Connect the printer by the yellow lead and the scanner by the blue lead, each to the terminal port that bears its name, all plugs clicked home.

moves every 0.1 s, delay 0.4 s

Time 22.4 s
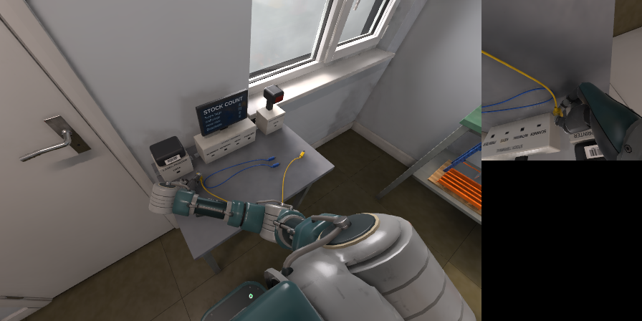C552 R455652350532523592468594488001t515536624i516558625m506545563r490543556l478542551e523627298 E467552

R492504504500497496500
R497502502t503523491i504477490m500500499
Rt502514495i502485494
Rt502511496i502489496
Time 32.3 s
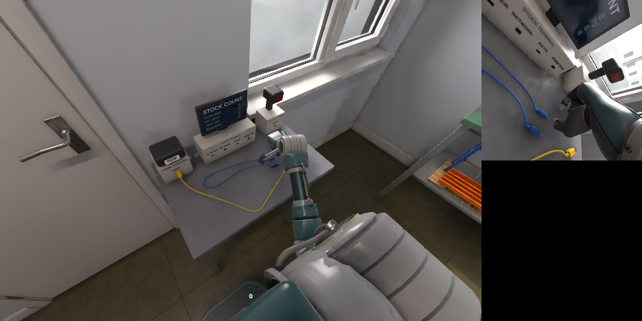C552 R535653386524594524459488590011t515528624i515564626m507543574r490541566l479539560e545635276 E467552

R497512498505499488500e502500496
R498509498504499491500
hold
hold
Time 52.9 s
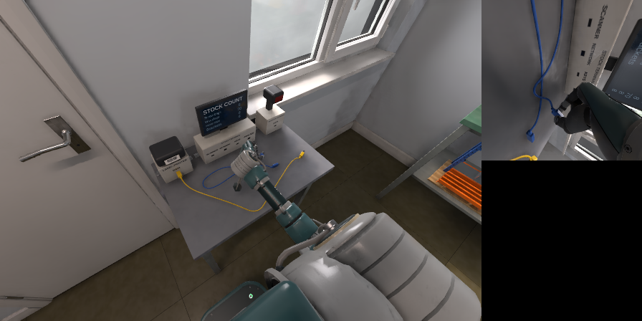C552 R519655381570558543438519576000t515535624i516553625m507545562r490543556l478542551e551632280 E467552

R506508501504509511500
R504508500503506509500
R502506500502504505500
R501503499t504516494i502487495
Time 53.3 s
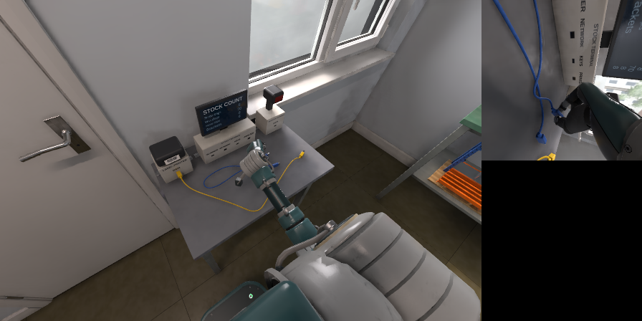C552 R524659383562569536449501586000t515535624i516553625m507545562r490543556l478542551e549634275 E467552

R499500500t502507498i501495498
Rt500499500i500501500
Rt500499500
Rt500498500i500501500
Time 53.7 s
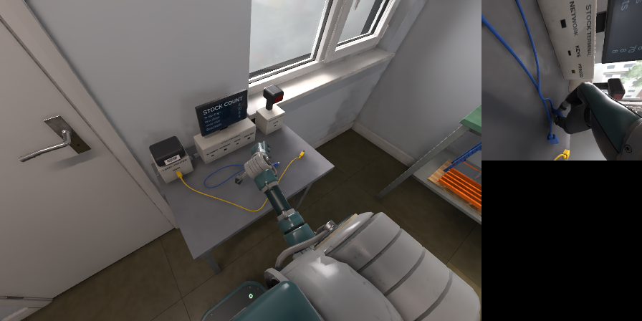C552 R526663384556576533459490591000t515535624i516553625m507545562r490543556l478542551e547635272 E467552

Rt500498500i500502500
Rt500496500i499505500m500500501
Rt501492500i499511500m500500502r500499502l500499501
Rt500494500m500498507r500498506l500498505
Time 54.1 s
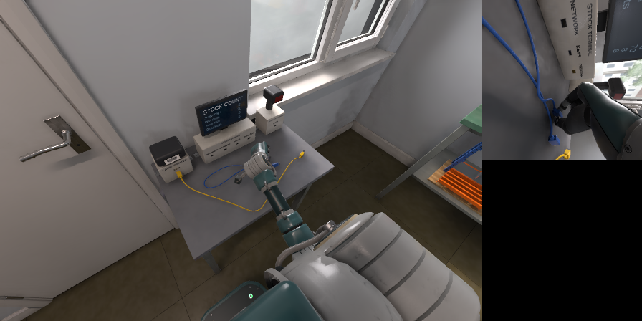C552 R526663384556576533459490591002t515534625i516555626m507545562r490543556l478542551e546635273 E467552

Rt500497500m500497506r500499504l500499504
Rm500499506r500497504l501499506
Rm499501504r500499505
Rm499501504l501499504
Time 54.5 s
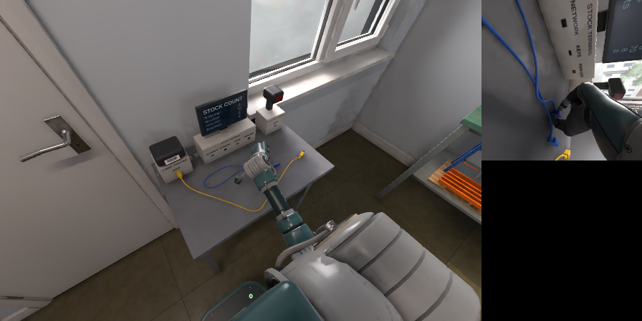C552 R526663384556576533459490591009t515529625i516560626m507545563r490543556l478541551e546635273 E467552

R500496498r500501503
R500492498500500501500m500500502
R501487499499500504500r500500501
R502484500497500508500
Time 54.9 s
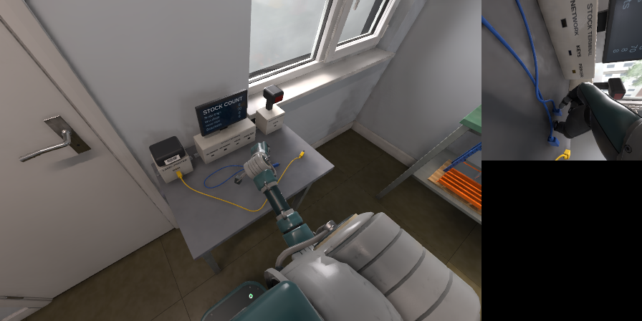C552 R526663384556576533459490591015t515526625i515567626m507543571r490540563l479539558e546635273 E467552

R503482501496500512500
R504483501495500515500
R506485501495500515500
R507489501495500515500
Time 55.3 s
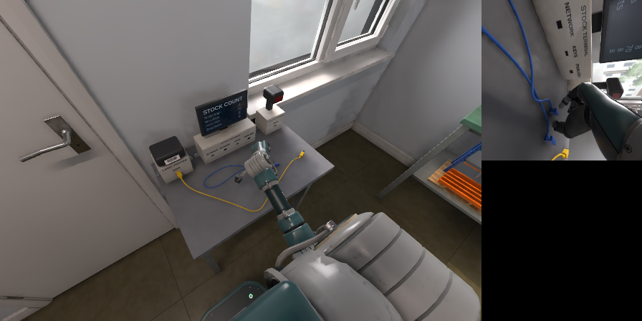C552 R526660384554577533459490591015t515526625i515567626m506543574r490540566l479539560e547635273 E467552

R506492501495500514500
R505495500496500512500
R503498499497500508500
R501499499
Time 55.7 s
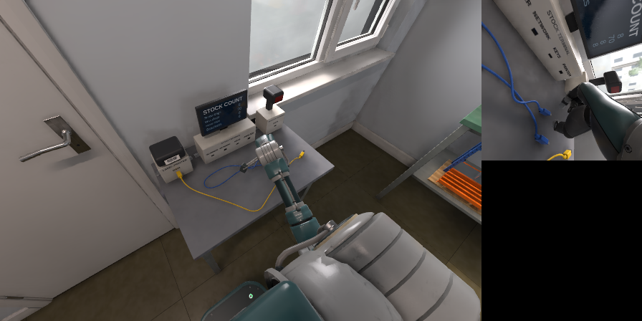C552 R527654384538588527461488591015t515526625i515567626m506544574r490540566l479539560e551633276 E467552

hold
hold
R495506497503496494500t500503500i500498500
R491512495507491488500t500505499i500496499
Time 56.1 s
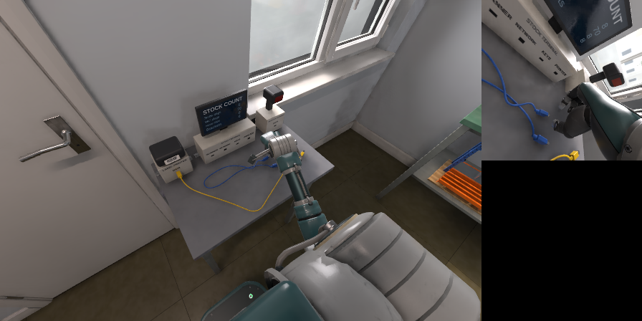C552 R529652385522595522463488592015t515526625i515567626m506544574r490540566l479539560e553632278 E467552

R490517495508489486500t501509498i501491498m500500498r500500498l500501498
R491518496508489486500t500501500i500499500m500500501r500500501l500501500
R493519496508489486500i499502501m500500501r500500501l500500501
R496518496508489486500r500500501
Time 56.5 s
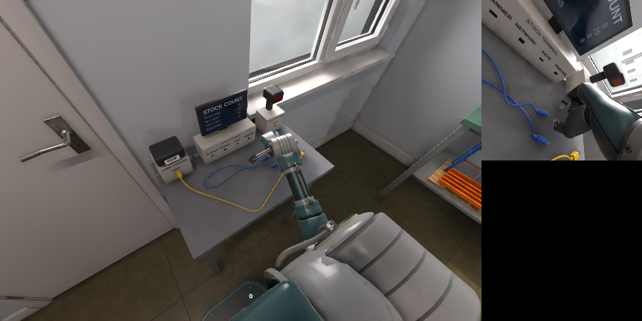C552 R528653385524594523461488591014t515526625i515567626m506544574r490540566l479539560e554632277 E467552

R498512497506491488500
R499507497504493492500t500499500
R499503498503496496500
hold
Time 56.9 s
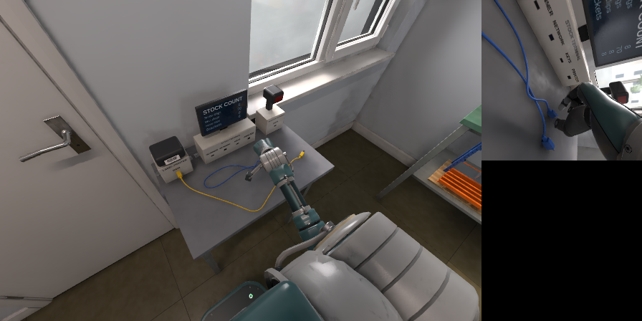C552 R525660384538584538444487582008t515531624i516563625m506543574r490540566l479540559e556633272 E467552

hold
Rt501502500i500496500
Rt502505500i501494500
Ri501493499
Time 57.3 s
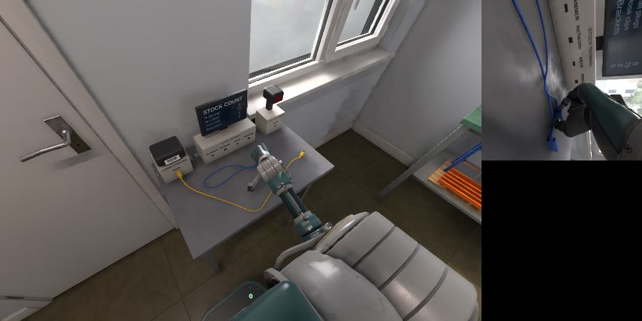C552 R525664384544576549435490575010t514530624i515565626m506543574r490540566l479539560e559632270 E467552

Rt502504500i501493500
Rt501504500i500495500
Rt501504500i500495500
Rt501503500
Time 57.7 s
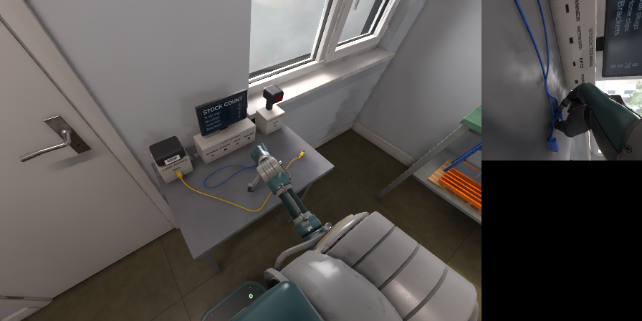C552 R525664384544575549434490575007t513531624i515562626m506543574r490540566l479539560e558632270 E467552

Rt503510497i502488496m500500499r500500499l500500499
Rt504520492i504479490m500500497r500500497l501500497
Rt506528487i506472485
Ri505474486m500500497r500500497l501501497
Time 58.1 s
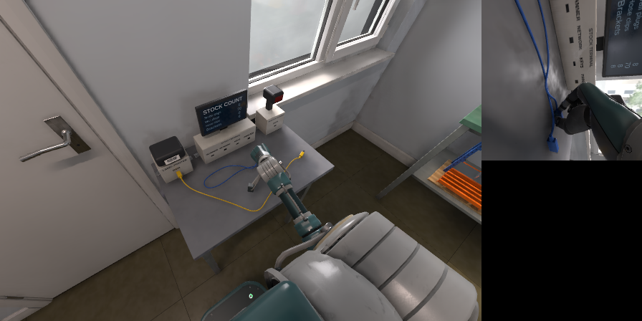C552 R525664384544575549434490575001t513534624i516556626m506543574r490540566l479539560e559632270 E467552

Rt504520492i503481491m500500497r500500497l501500497
Rt504512496i502489495m500500497r500500497l500500498
Rt504513496i502487495m500500497r500500497l500500498
Rt504516495i501484493m500500497r500500497l500500498
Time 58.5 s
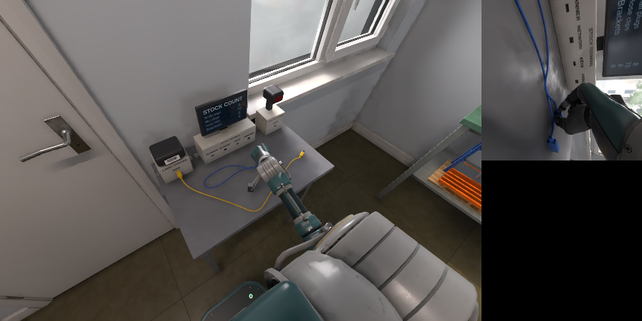C552 R525664384544576549435490575000t513536624i517553625m506544572r490540564l479539558e558632270 E467552

Rt504515495i502485494m500500497l500501498
R500496499500500499500t504513496i502487495m500500497r500501497l500501498
R500491499499499498500t504512496i502488495m500500497l500501498
R497487499499495493500
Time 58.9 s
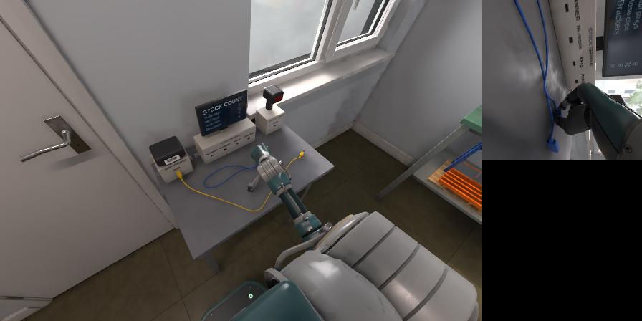C552 R525664384544576549435489575000t513536624i517554625m506544568r490540560l479540555e558632270 E467552

R494485498499492489500m500501498r500501499l500501499
R491484496498490486500i502488496r499502499
R490484494498489485500
R488486492498489485500
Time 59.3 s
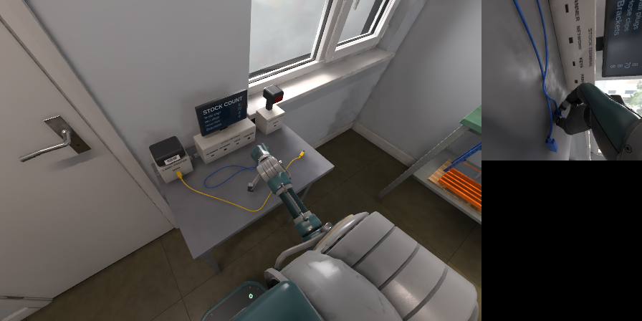C552 R525663383544576548434491575000t513535624i516554625m506544565r490541557l478541552e559632271 E467552

R486489490497489485500
R484491490497489485500
R483492490498489485500
R482493490498489485500
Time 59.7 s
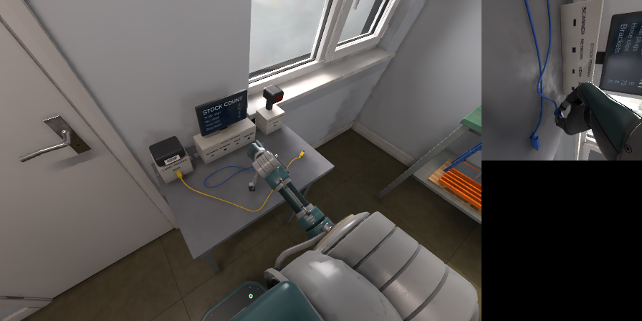C552 R522656382551567553424506565000t514535624i516554626m506545563r490542556l478542551e564629276 E467552

R482494491497489485500
R481495491497489485500
R480496490498489485500
R480497490498489485500
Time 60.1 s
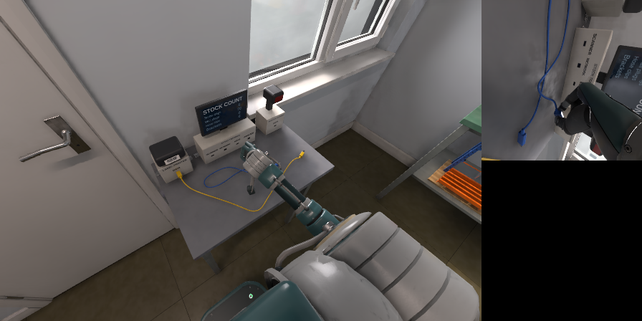C552 R516652379556557560418526551000t514535624i516554626m506545563r490542556l478542551e566627282 E467552

R480499490497489485500
R480500491497489485500
R479500491498489485500
R479500492498489485500
